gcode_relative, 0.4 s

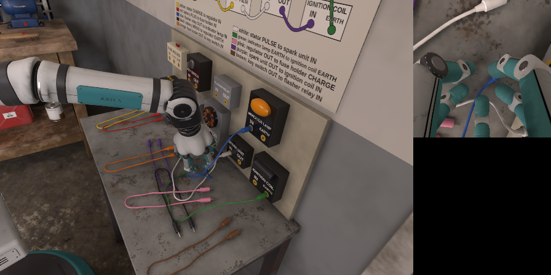R 630 -300 39, 32 6 -95, 59 -80 15, 34, tips 0 -26 146, 24 -7 146, 14 20 146, -14 20 146, -23 -8 147. Base. Camera 216 -711 553, 59 55 -59, 71 -70 5

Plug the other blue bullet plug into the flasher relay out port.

G91 G1 X15.6 Y-7.0 Z2.6 A8.5 B0.4 C-1.2 S33.8
M100 (middle) 1.4 0.4 0.5
M100 (ring) -1.0 0.4 0.5
M100 (little) -0.9 -0.8 0.5
